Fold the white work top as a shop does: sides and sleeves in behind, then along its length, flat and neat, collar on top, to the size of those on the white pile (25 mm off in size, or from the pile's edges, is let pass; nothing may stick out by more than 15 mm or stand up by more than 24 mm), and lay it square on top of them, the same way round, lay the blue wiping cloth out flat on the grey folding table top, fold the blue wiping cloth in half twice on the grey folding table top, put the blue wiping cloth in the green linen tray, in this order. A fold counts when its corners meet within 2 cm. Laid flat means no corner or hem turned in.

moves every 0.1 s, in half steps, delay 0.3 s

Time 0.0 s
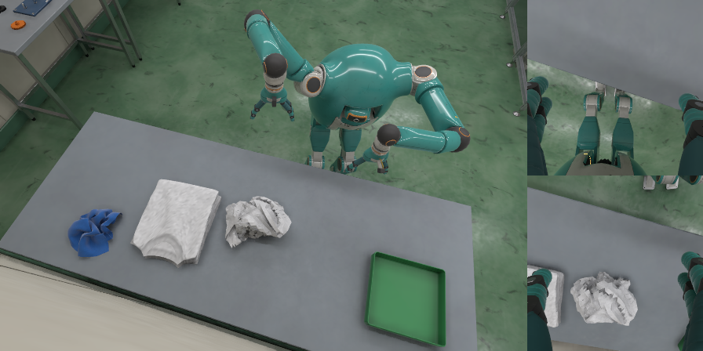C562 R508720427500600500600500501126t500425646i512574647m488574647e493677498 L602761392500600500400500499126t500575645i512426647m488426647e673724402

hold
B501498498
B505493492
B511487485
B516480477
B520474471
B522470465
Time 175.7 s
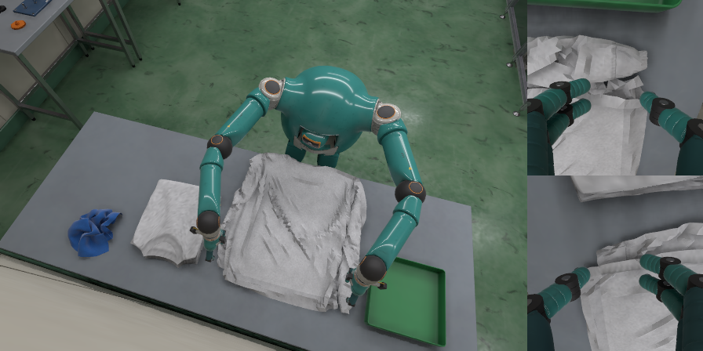C562 R454782318497599490529510595050t500466646i512533647m488532647e459730399 L575781281496599487471486405050t500534645i512467647m488467647e621727350

hold
hold
hold
R502500499499508498500 L500500500501492502500
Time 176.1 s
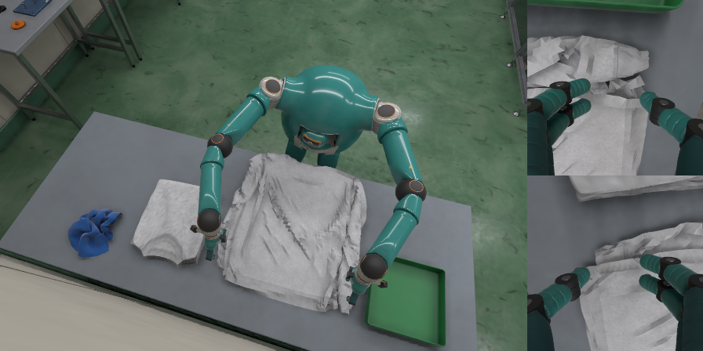C562 R454781319497599490529511595050t500466646i512533647m488532647e459730399 L575781282496599487471486405050t500534645i512467647m488467647e621727350

R502504496498516497500t500501500i500499500m500499500 L498504497501484504500t500499500i500501500m500501500
R504506492497524495500m500499500 L495506496502476506500t500496499i500504499m500503499
R505506489496530493500 L496508493503468508500t500497500i500502500m500502500
R505506489494534492500t500501500 L496508493502466511500t500494499i500505499m500505499
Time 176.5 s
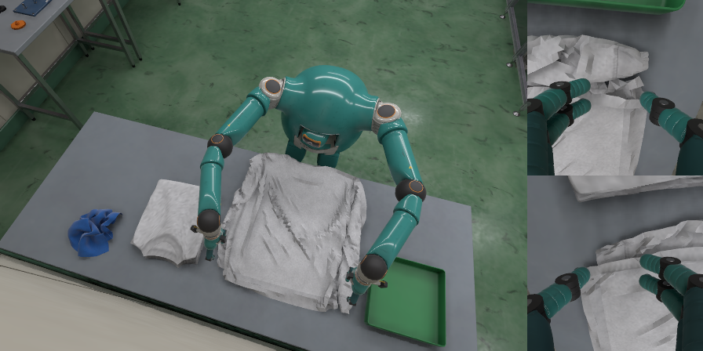C562 R455781319497599490533511594050t500466646i512533647m488532647e459730399 L575781282496599487475486404050t500534645i512467647m488467647e621727350

R506508491496536491500 L496510493502466511500t500499500i500501500m500502500
R506508491497536492500t500501500 L496508493503464508500t500495500i500504500m500503500
R505508489496534493500 L494508494503464508500t500500501i500501501m500501501
R505508489496534493500t500504499i500497499m500497499 L494506494501466509500t500496500i500503500m500503500
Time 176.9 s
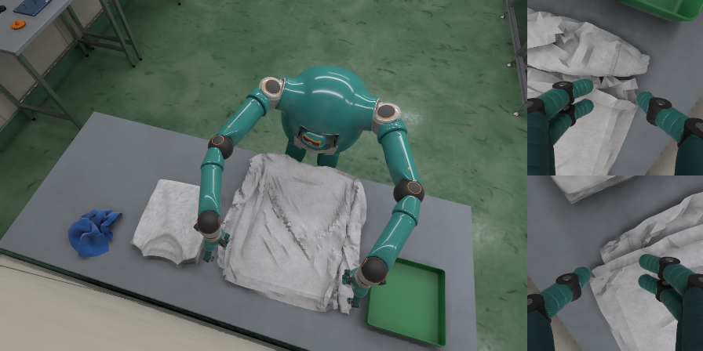C562 R456783317500599487554511583048t500467646i512532647m488532647e460731399 L574783280492599487498487401041t500529645i512471646m488471646e620728350

R506508491496534493500t500501500i500499500m500499500 L494508494502466511500t500501500i500499500m500499500
R508508490494534492500t500504500i500497500m500497500 L494506494502464511500t500501500i500501500m500501500
R505508489494534492500t500500501i500500501m500500501 L494508494502464511500t500501500m500499500
R503506491494536492500i500499500 L496508493501466509500t500495499i500503499m500503499
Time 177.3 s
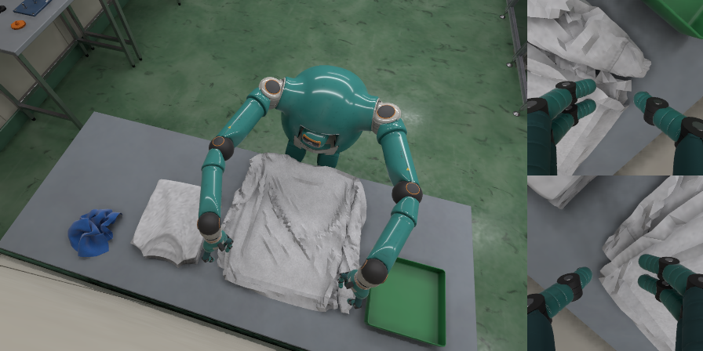C562 R457784315501599484574510566045t500469645i512531646m488530646e460733398 L573784279489598486525489404036t500527645i512473647m488473646e619729350

R505506489497536492500t500499500m500499500 L496508493503466508500t500497500i500502500m500503500
R505508489497534492500m500499500 L494508494504466509500t500495499i500504499m500504499
R508508490496534493500t500501500i500499500 L494508494502466511500t500489497i500510498m500509498
R504508492496534493500t500501500 L498508494501464509500t500499500i500501500m500500501
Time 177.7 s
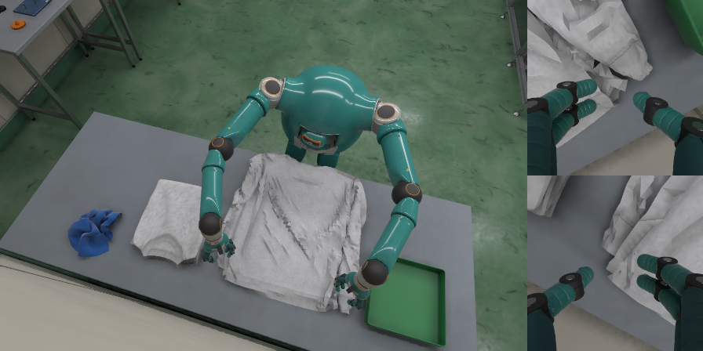C562 R458786313502598480590507544044t500469646i512530647m488530647e460734399 L571786278486598484550493414034t500525645i512475646m488474646e619731350

R504508492494534492500m500499500 L496506493501464509500t500495499i500504500m500504500
R505508489494534492500i500499500 L496508493504466509500t500504502i500498501m500499501
R505508489496536493500t500501500 L494508494504466509500t500502502i500500501m500501501
R507506488496536493500i500499500m500499500 L494508494501466509500t500500501i500501500m500501500
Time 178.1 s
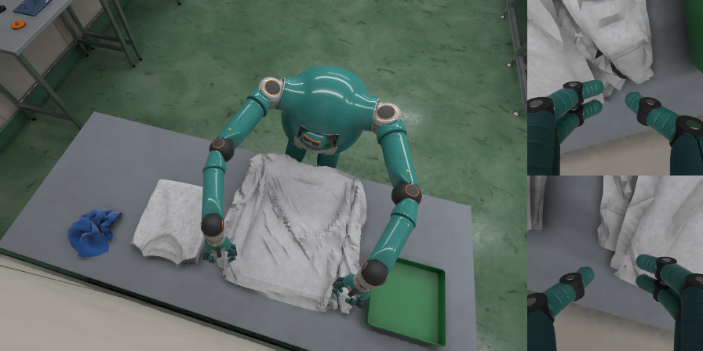C562 R459788310502597477598503520042t500470646i512529647m488529647e460735398 L570788276484597482571499430023t500519644i512480645m488479646e620732350

R506508491494534492500 L497508495501466509500t500500501i500501501m500502501
R506510491494534492500t500501500i500499500m500499500 L497512495502464511500t500496498i500503499m500503499
R505516489496532493500 L494514492502466511500t500501500i500500501m500501500
R505524487498524494500 L493522490502476506500t500501500
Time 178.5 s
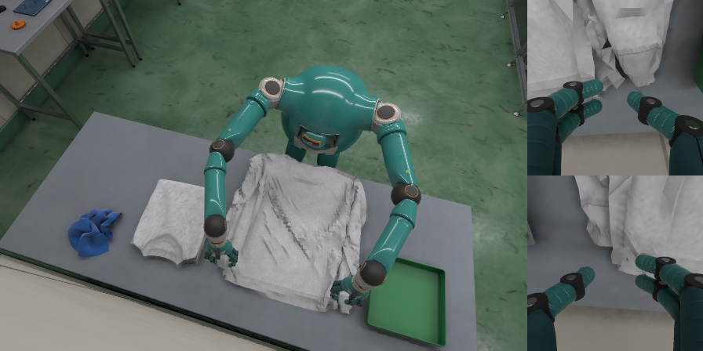C562 R461789308501596473600497493040t500471646i512528647m488528647e460737399 L569789275482596480586506450023t500520645i512480646m488480646e620733350

R503530483498514497500 L493528490502486503500i500499500
R503534483499506498500 L493534490501494502500
R502536484500502500500 L492536488
R500534486 L491536490
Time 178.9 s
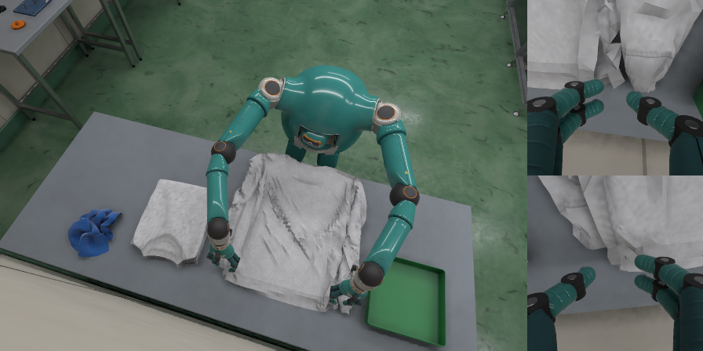C562 R462793305500595470596492473039t500472646i512527647m488528647e462739398 L568793273481595477595512470022t500520645i512480647m488481646e619735350

R499532488 L492532491
R501524490 L496526493
R501518494 L498518497
L499510498
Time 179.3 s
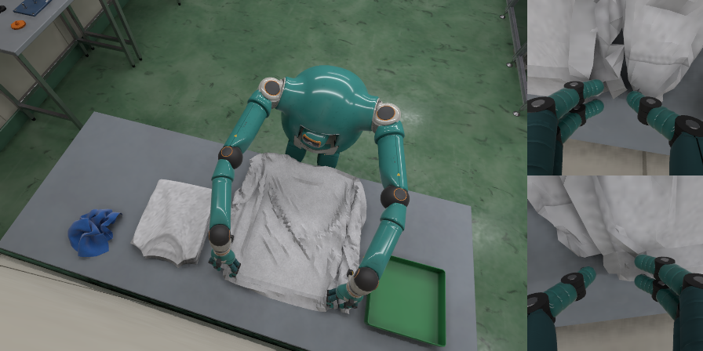C562 R462801302500595470595491471039t500472646i512527647m488528647e468742394 L566801271480595477595513471023t500520645i512481646m488481646e613739350

hold
hold
R499502498 Lt500501501
hold
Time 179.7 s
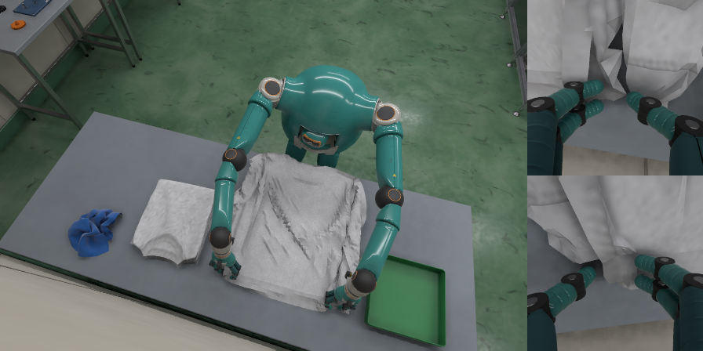C562 R462804301499595470595492471039t500472646i512527646m488528647e472743393 L566804270480595477595513471022t500520645i512480646m488481646e609741351

hold
hold
Rt500503500i500497500m500497500 Lt500499500i500502500m500501500
Rt500506498i500496499m500495499 Lt500494498i500504499m500505499
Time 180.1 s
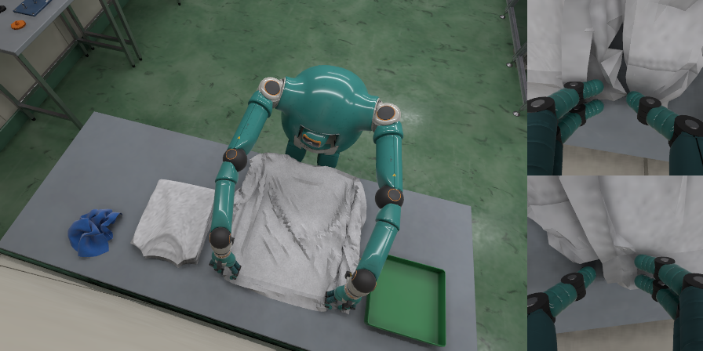C562 R462804301499595470595492471039t500472646i512527646m488528647e472743393 L566804270481595477595512471022t500520645i512480646m488481646e609741351

Rt500502500i500498500m500498500 L499502498t500487495i500510497m500510497
Lt500483493i500513495m500513495
Lt500490496i500508497m500508497
Lt500498500i500502500m500502500
Rt500505500i500496500m500495500 Lt500501502i500500501m500500501
R500502500 L498500501t500502503i500499502m500500502
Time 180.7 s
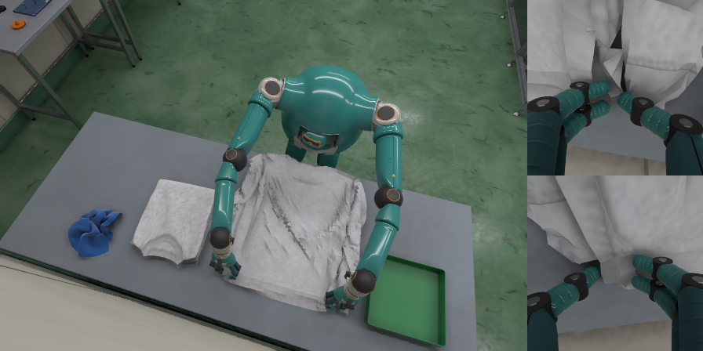C562 R462804301499595470595492471033t500475645i512525646m488525647e472743393 L566804270481595477595512471001t500508641i512489644m488490644e608741351

Ri500495500 Lt500503503i500499502m500499502
Rt500503499i500497500m500497499 Lt500503502
Rt500508497i500494498m500494498 Li500499501m500499501
Rt500504500i500495500m500495500 Lt500502501m500499501
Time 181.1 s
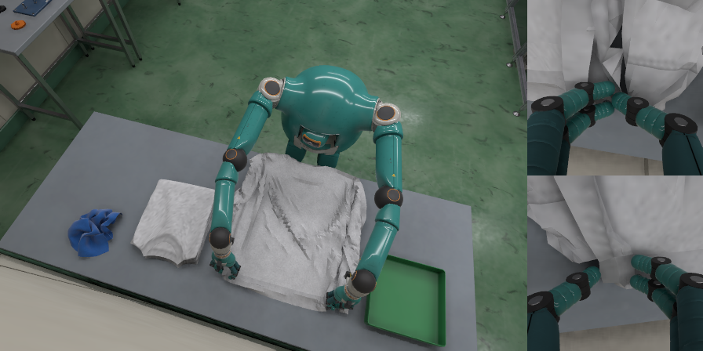C562 R462804301499595470595492471028t500478646i512523646m488522647e472743393 L565804270480595477595513471000t500506641i512491644m488492644e608741351

R499504498t500502501 Lt500503502i500499501m500498501
R500504500t500502502i500492501m500497501 Li500498501m500499500
Rt500504500i500496500m500496500 L497500499t500494498i500504499m500505498
Rt500505500i500495500m500495500 Lt500499500i500501500m500501500
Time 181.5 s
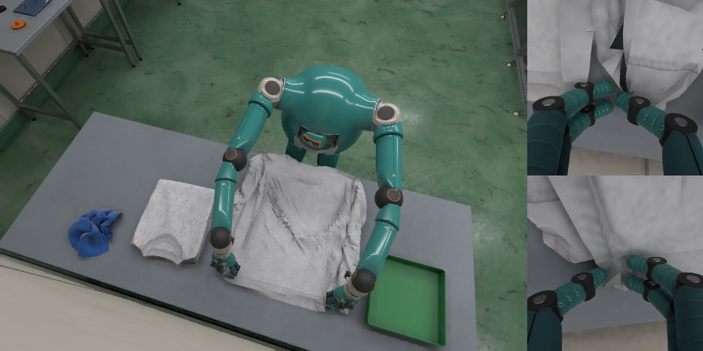C562 R462804301499595470595492471017t500484644i512519646m488517646e472743393 L565804270480595477595512471001t500509643i512490645m488491646e608741351

R497506499t500504498i500497499m500497499 Lt500492497i500506498m500506498
Rt500514494i500488496m500490496 Lt500488494i500510496m500510496
Rt500522488i500481492m500483492
Ri500483493 Lt500495498i500504499m500505499
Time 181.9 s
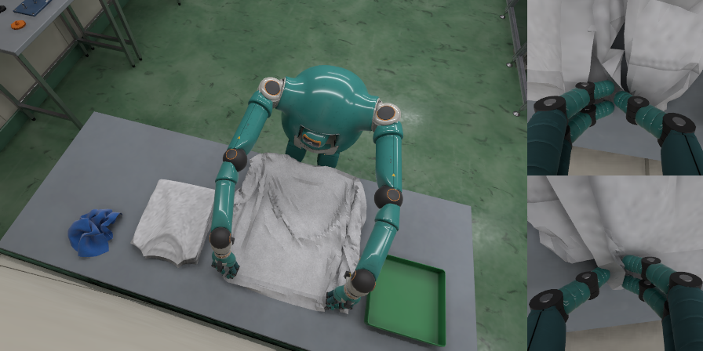C562 R462804301500595470595491471010t500487645i512515646m488513646e472743393 L565804270480595477595513471000t500507644i512491645m488492645e608741351

Rt500518489i500484493m500484492 Lt500489494i500508496m500510496
Rt500519489 Lt500483490i500513494m500515493
Lt500482489i500514493m500516492
Ri500484493m500484492 L498502501
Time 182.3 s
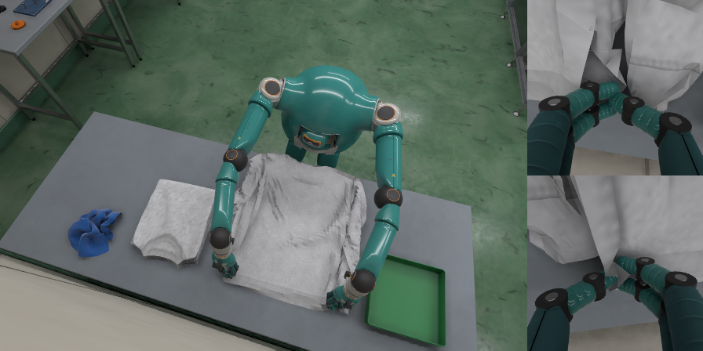C562 R462804301500595470595491471000t500495642i512508644m488508645e473743392 L565804270480595477595513471000t500502642i512496644m488496644e608741351

R498504501 Li500513493
Lm500515492
Lt500483489
hold
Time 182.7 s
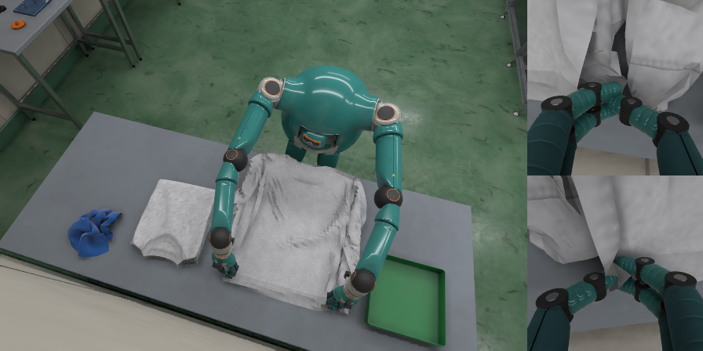C562 R462804301499595470595491471000t500495642i512508644m488508645e473743392 L565804270480595477595513471000t500500641i512498643m488497644e608741351

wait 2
R498498501 L500494500t500484490
R498490501 L502486499
R500478500 L502476499
R502466499 L501470502i500513494
R499464503i500484492 L501468502m500516492
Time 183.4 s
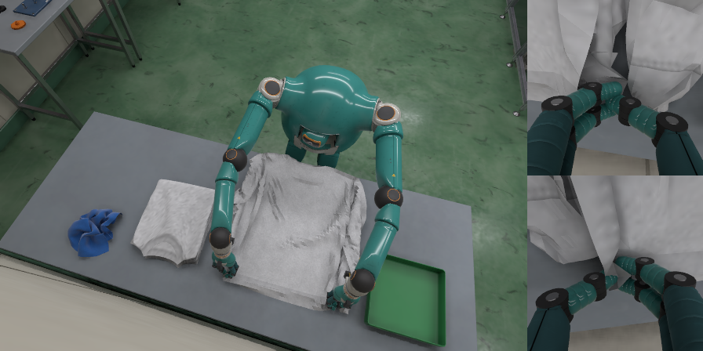C562 R462804301499595470595491471000t500495642i512508645m488508645e472743393 L565804270480595477595513471000t500499641i512499643m488497644e608741351

R499466506 L501470502499500498500
R499468506498500504500 L501470504495498496500i500513493
R501466504498500508500 L500468507492500491500t500483489i500513493
R500468507498500511500 L500468507491500490500
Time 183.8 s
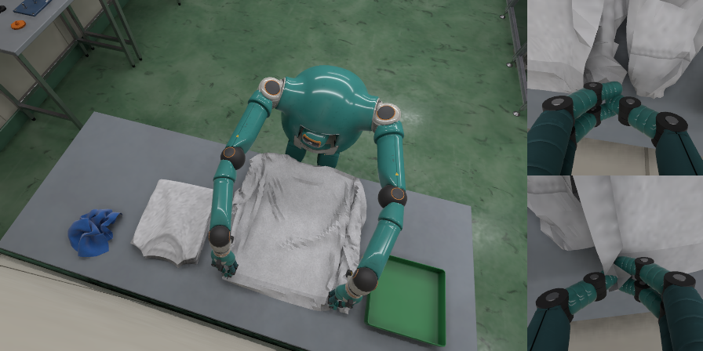C562 R462798301499595470595492471000t500495642i512508645m488508645e470740393 L565798270480595477595512471000t500499641i512499643m488497644e610738350

R502468506497500509500 L499470506489500491500
R499476506498500508500 L502476503490500492500i500513493
R499482506499500506500 L501482502494500494500
R499492503 L501490502
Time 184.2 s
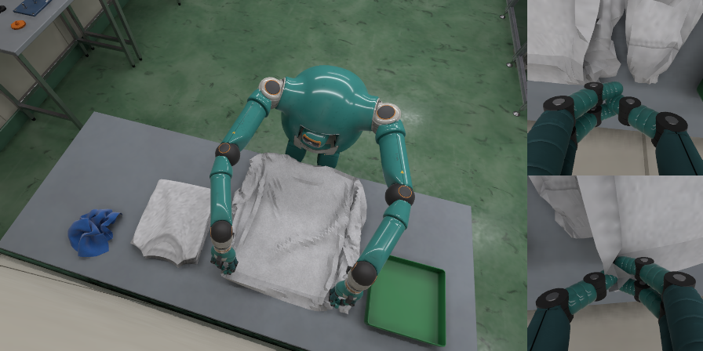C562 R462791302494595468596496471000t500495642i512508645m488508645e465738396 L565791271486595472596506471000t500499641i512499643m488498644e615734350

L498498501
hold
hold
hold
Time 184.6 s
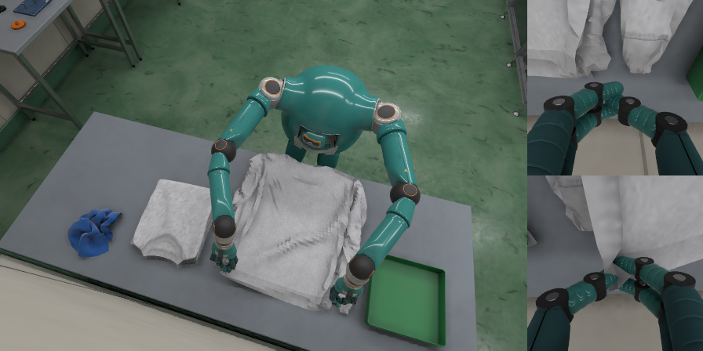C562 R462787304490594467596500471000t500495642i512508645m488508644e462736397 L566787272490594467596500471000t500499641i512500643m488498644e618731350

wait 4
L498510501503500501500t500485490i500512494m500515492
L497520502505500504500t500493496i500505498m500507496
L495532503510500508500t500513503i500488502m500490501
L492538503513500508500t500512504i500490503m500492502
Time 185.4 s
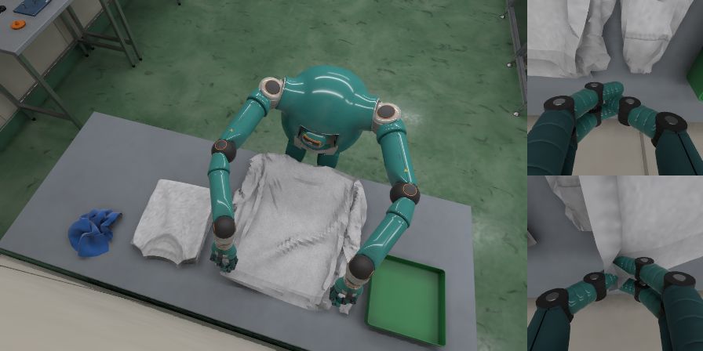C562 R462787303490594467596500471000t500495642i512508645m488508644e462736397 L565787272490594467596500471000t500499641i512500643m488498644e618731350

L491538501513500508500t500519504i500483503m500485502
L491536501509500506500t500521503i500481502m500482502
L493532500505500504500t500515501
L494526499m500491500
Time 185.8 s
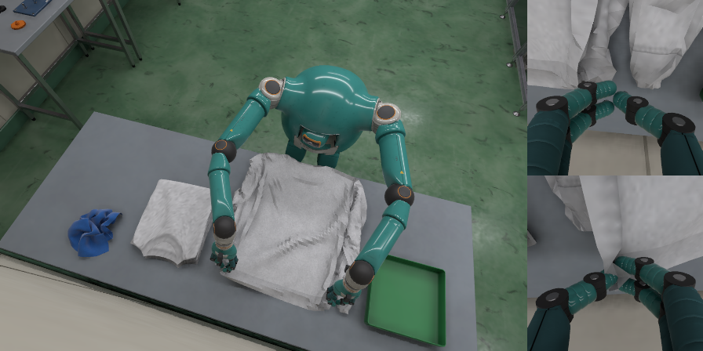C562 R462787303490594467596500471000t500495642i512508645m488508644e462736397 L564794273485596475596507471001t500509644i512491646m488491646e615735350

L496524498
L497522495
L497518495
L498512497
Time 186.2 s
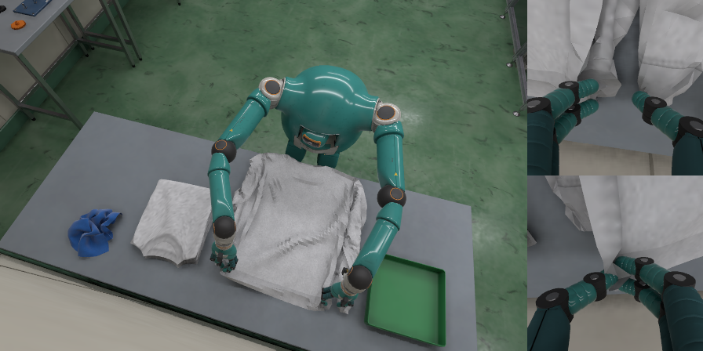C562 R462787303490594467596500471000t500495642i512508645m488508644e462736397 L563800273482596478595511472034t500526646i512475647m488475647e610739351

hold
hold
hold
L500504500501500502500m500501500
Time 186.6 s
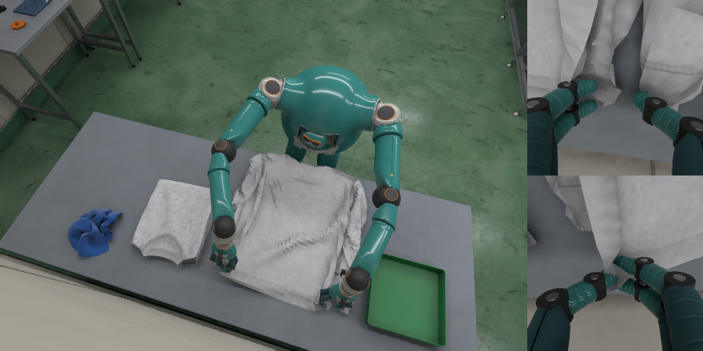C562 R462787303490594467596500471000t500495642i512508645m488508644e462736397 L562804272483596478595511472035t500527646i512474647m488474647e606741351

L499504498502500506500t500499500i500501500
L497504499504500509500m500502500
L497504499504500509500t500496500i500504500m500504500
L494506502503500508500t500490497i500508498m500507498
L495508503502500506500t500479492i500516495m500515495
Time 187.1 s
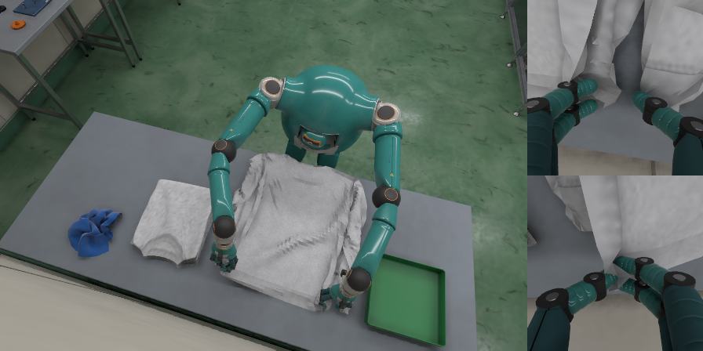C562 R462787303490594467596500471000t500495642i512508645m488508644e462736397 L562804272480596478595513472035t500526646i512475647m488475647e606741351

L495506503t500473488i500521492m500521492
L496502501500500500500t500482492i500516494m500515495
L496500501499500498500t500491497i500510497m500510498
L496500501t500498501i500504500m500504500
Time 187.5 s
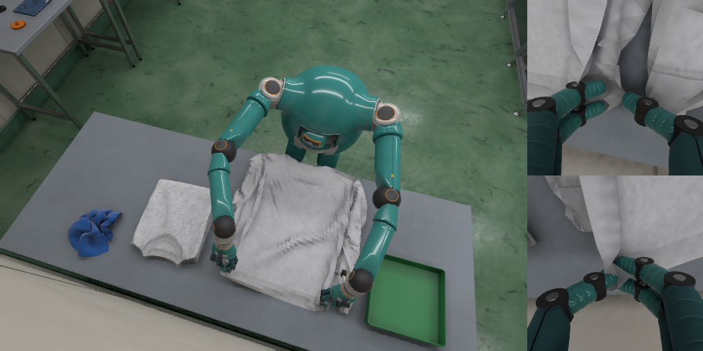C562 R462787303490594467596500471000t500495642i512508645m488508644e462736397 L561805272476595480594518472008t500511641i512486644m488486643e607742351

L498500501499500498500t500503504i500500502m500500502
L497502502501500497500i500499502
L496502501501500497500t500501502i500500501m500501501
Lt500499501i500502501m500503500
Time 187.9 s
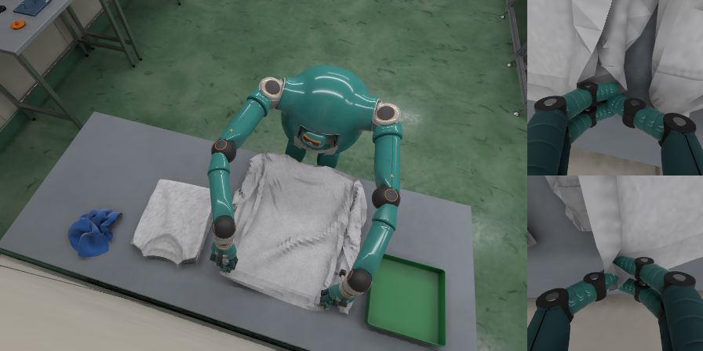C562 R462787303490594467596500471000t500495642i512508645m488508644e462736397 L560805272477595479594517472000t500501638i512496642m488494642e606742351

Lt500498500i500502500
R500500500 Li500502500m500504499
L500502500t500495498i500505499m500506498
Lt500492497i500507498m500508497
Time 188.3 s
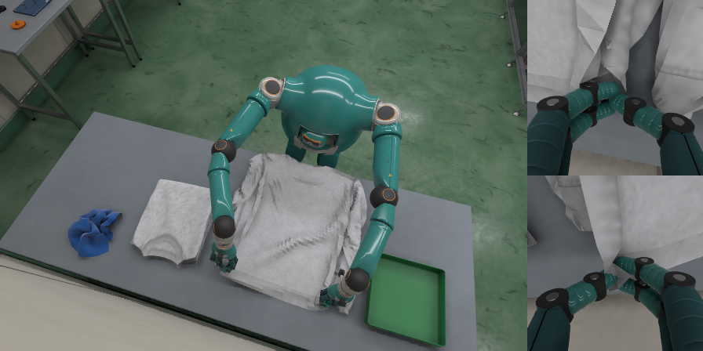C562 R462787303490594467596500471000t500495642i512508645m488508644e462736397 L559805273478595480595516472000t500503641i512496643m488494644e604741352

Lt500488494i500510496m500511495
L502496499t500486492i500512494m500513494
L503488501t500484491i500514493m500515493
L502476499
L502468499
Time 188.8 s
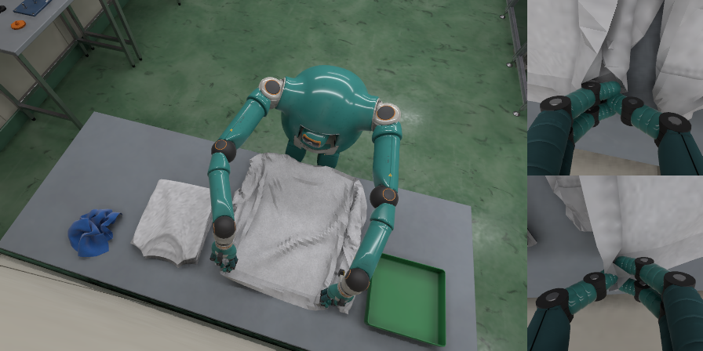C562 R462787303490594467596500471000t500495642i512508645m488508644e462736397 L559804273478595480595516472000t500500640i512497644m488496644e604741352

L502464499t500486491i500513493m500515492
L503466501499500498500t500486491i500513494
L504466502494500494500
L508468502489500491500t500485491
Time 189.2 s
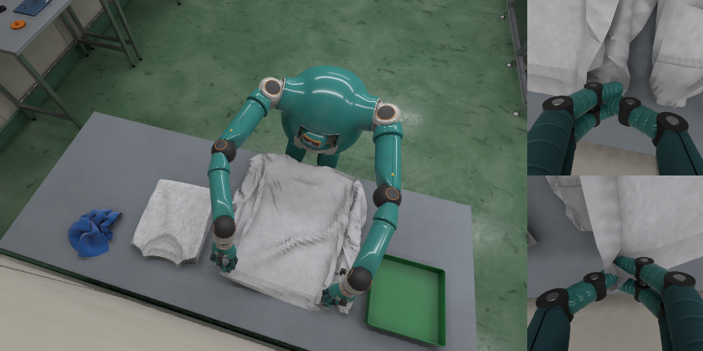C562 R462787303490594467596500471000t500495642i512508645m488508644e462736397 L560799273478595479595516472000t500499640i512500643m488497644e606739351

L508468502487500487500
L507470503487500487500i500512493m500515492
L507474503488500489500i500513493
L506482501493498493500m500516492
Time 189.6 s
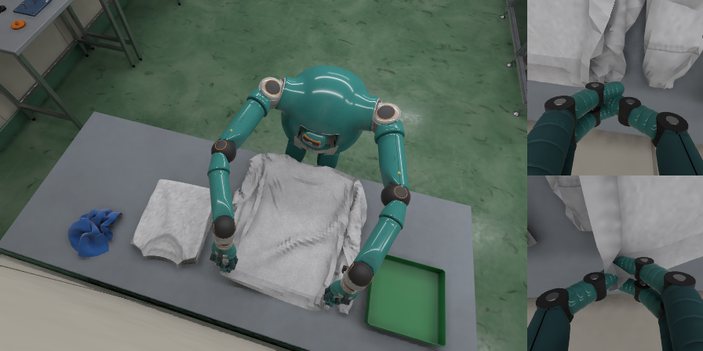C562 R462787303490594467596500471000t500495642i512508645m488508644e462736397 L561792273483595474595509471000t500498640i512500643m488497644e612735350

L503492501t500485490
L502498499499500498500
L500500500
hold
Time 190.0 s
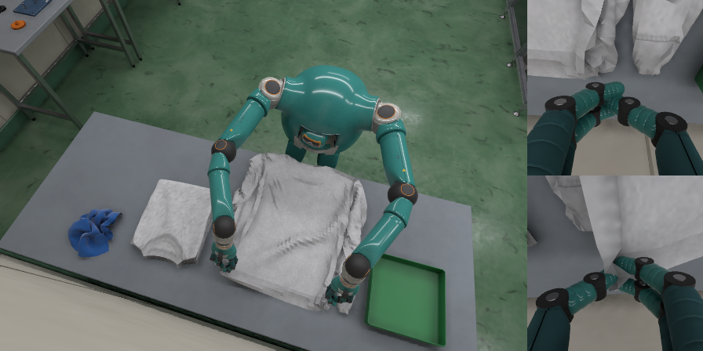C562 R462787303490594467596500471000t500495642i512508645m488508644e462736397 L563787273490594467596501472000t500498641i512501643m488497644e616731350

hold
L497504502503500501500t500492495i500506496m500510495
L493508504507500500500t500503501i500496501m500500499
L489512505510500501500t500520505i500483503m500485502
L484516506513502501500t500513505i500489503m500493502
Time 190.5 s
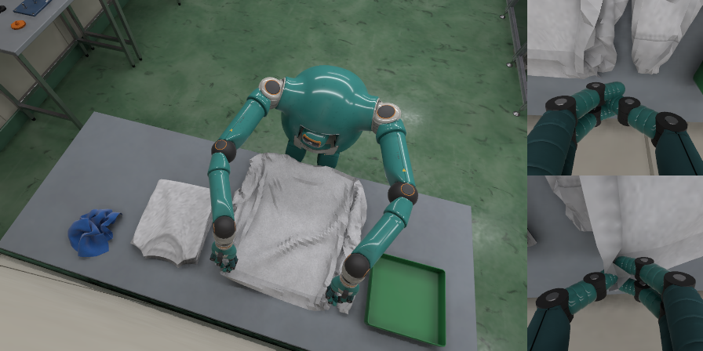C562 R462787303490594467596500471000t500495642i512508645m488508644e462736397 L563787273490594467596500471000t500498641i512501643m488497644e616731350

L484520506514502500500t500519504i500483503m500487502
L484522508514500500500t500506501i500494501m500495501
L487524509512500499500t500511500i500488500m500489500
L490526509509500499500t500516500i500483500m500483500
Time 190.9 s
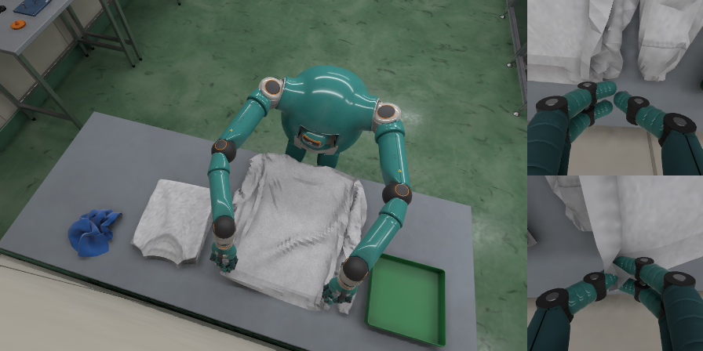C562 R462787303490594467596500471000t500495642i512508645m488508644e462736397 L560789274489596473596503471004t500511644i512490645m488489646e610732350

L490526507t500519500i500481500m500481500
L493524504
L498516501500500500500i500493500
hold
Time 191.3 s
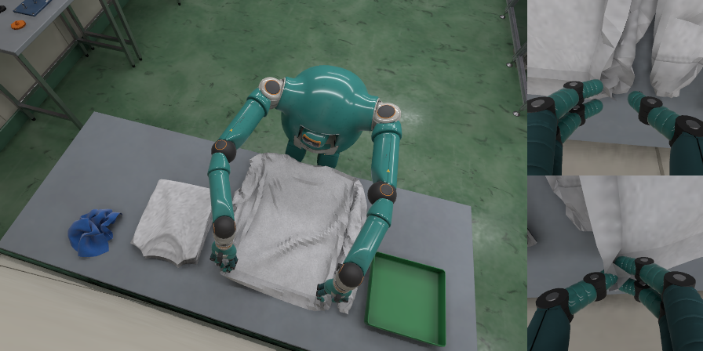C562 R462787303490594467596500471000t500495642i512508645m488508644e462736397 L558795276489598482596505471031t500525646i512477647m488477647e599735352

hold
hold
L498508501
L497514499
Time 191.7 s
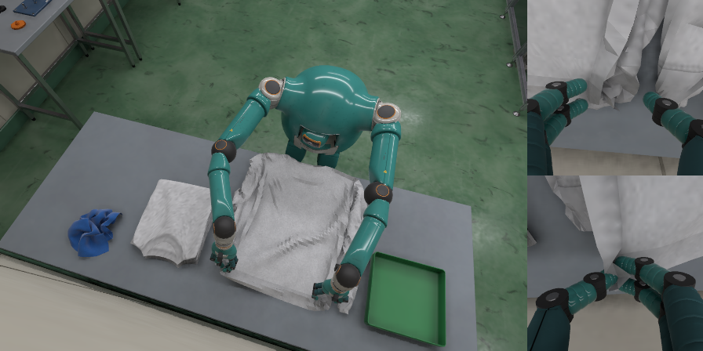C562 R462787303490594467596500471000t500495642i512508645m488508644e462736397 L557798277489598483596505471057t500538645i512464647m488464647e598737353

L497520499
L499520498
L499520498
L497518499e461508514
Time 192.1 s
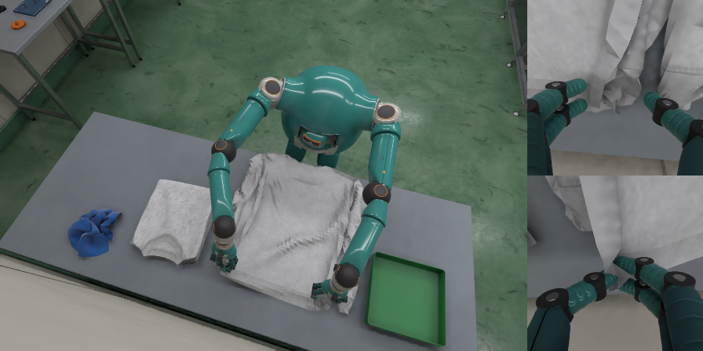C562 R462787303490594467596500471000t500495642i512508645m488508644e462736397 L556800277489598483596505471057t500538645i512464647m488464647e597737353

L497512499
hold
hold
hold
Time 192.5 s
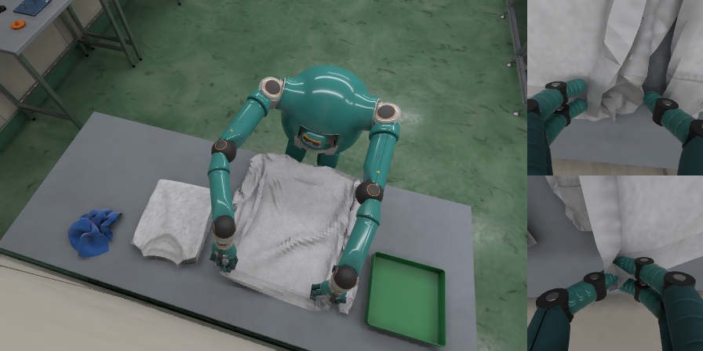C562 R462787303490594467596500471000t500495642i512508645m488508644e462736397 L556804277489598483596505471057t500538645i512464647m488464647e591739355

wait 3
Lt500499500i500501500m500501500
Lt500497500i500502500m500502500
Lt500492499i500506499m500506499
Lt500486497i500511498m500511498
Lt500499500i500501500m500501500
Lt500501501i500499501m500499501
Lt500496500i500503500m500503500
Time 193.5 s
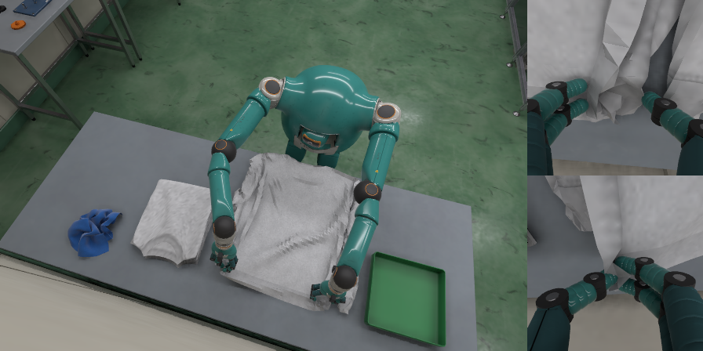C562 R462787303490594467596500471000t500495642i512508645m488508644e462736397 L556804276489598483596505471052t500534645i512465646m488466647e590740355

Lt500488497i500510498m500510498
Lt500485496i500512498m500512497
Lt500488497i500511498m500511498
Lt500491498i500509499m500509499
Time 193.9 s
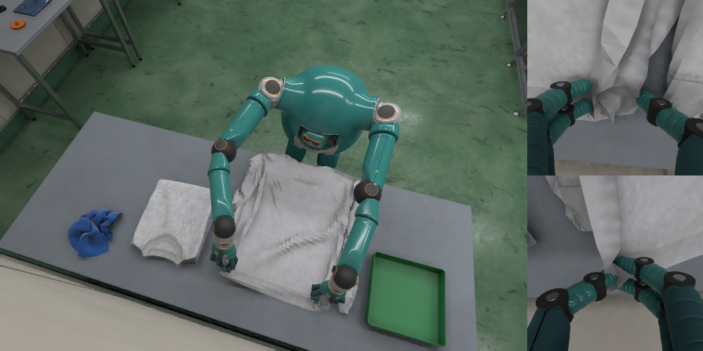C562 R462787303490594467596500471000t500495642i512508645m488508644e462736397 L556804276489598483596505471043t500529645i512469646m488470646e590740355

Lt500493499i500508499m500507499
Lt500494499i500507499m500506499
Lt500495499i500506499m500506499
Lt500495499i500505499m500506499
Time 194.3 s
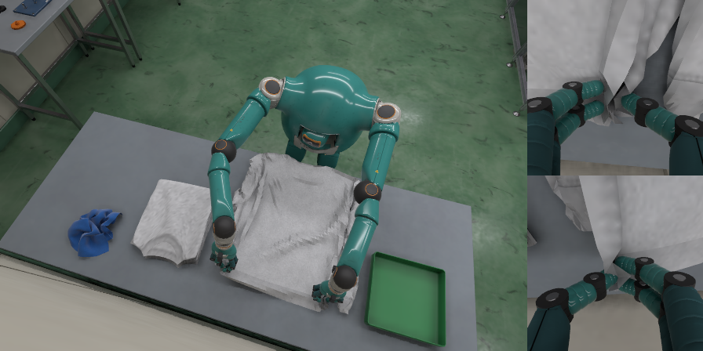C562 R462787303490594467596500471000t500495642i512508645m488508644e462736397 L556804276489598483596505471014t500513641i512482644m488483644e590740355

Li500505500
Lt500496500i500504500m500504500
Li500504499m500504500
Lt500496499i500505498m500505499
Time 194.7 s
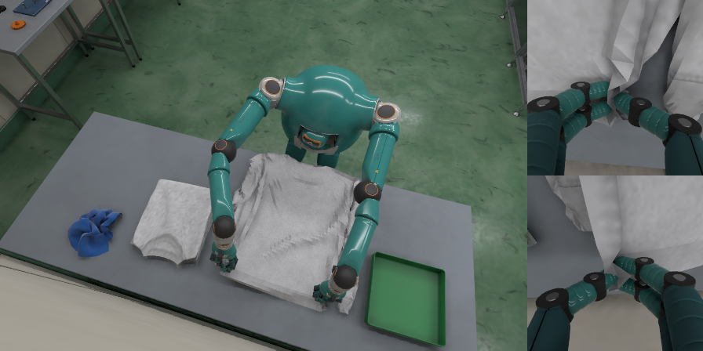C562 R462787303490594467596500471000t500495642i512508645m488508644e462736397 L556804276489598483596505471001t500507640i512489643m488490643e590740355

Lt500495499i500506499m500505499
Lm500505499
Lt500494498i500506498
Lt500493497i500507497m500506498
hold
Lm500507498
L500494500
L502484499t500493497e514492493
L501472497497500499500i500508498
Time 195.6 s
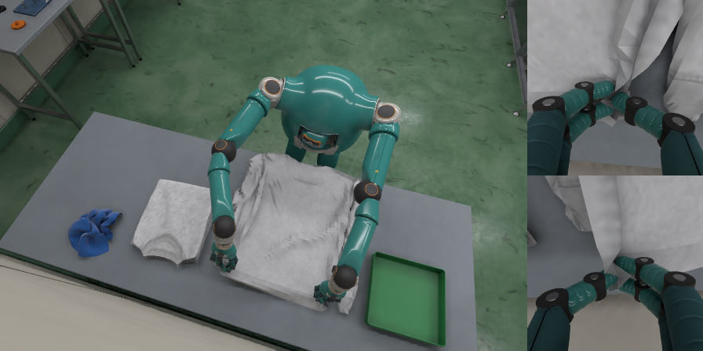C562 R462787303490594467596500471000t500495642i512508645m488508644e462736397 L556804276489598483596505471000t500505642i512491645m488492644e590739355

L501464497494500499500m500507497
L499460496491500501500t500492497i500508497
L498460494488500501500i500508497
L498460494486500500500t500491496m500508497
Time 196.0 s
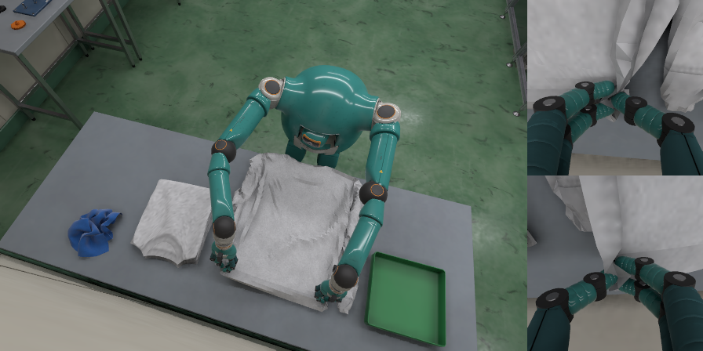C562 R462787303490594467596500471000t500495642i512508645m488508644e462736397 L556800276490598481596504471000t500505642i512491645m488493645e594738354

L498460494486500500500i500509497
L499466496488500501500
L501476497493500500500
L502490499496500501500i500509496
